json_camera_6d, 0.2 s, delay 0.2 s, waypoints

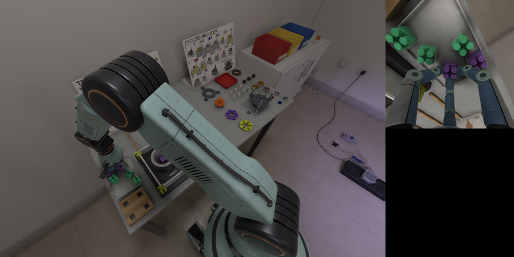R -324 166 720, 0 60 80, -89 -36 27, 19, tips 0 -20 146, 17 12 146, -11 6 143. Base. Camera 710, 0 -60 -80
{"arm": {"position": [-0.324, 0.166, 0.720], "rotation": [-0.455, 0.716, -0.530, -0.891, -0.364, 0.272], "gripper": 0.019, "thumb": [0.000, -0.020, 0.146], "index": [0.017, 0.012, 0.146], "middle": [-0.011, 0.006, 0.143]}, "base": [0.000, 0.000, 0.000]}

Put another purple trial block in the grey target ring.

{"arm": {"position": [-0.318, 0.146, 0.694], "rotation": [-0.441, 0.720, -0.535, -0.898, -0.353, 0.264], "gripper": 0.005, "thumb": [0.000, -0.013, 0.144], "index": [0.011, 0.002, 0.142], "middle": [-0.010, 0.006, 0.143]}, "base": [0.000, 0.000, 0.000]}
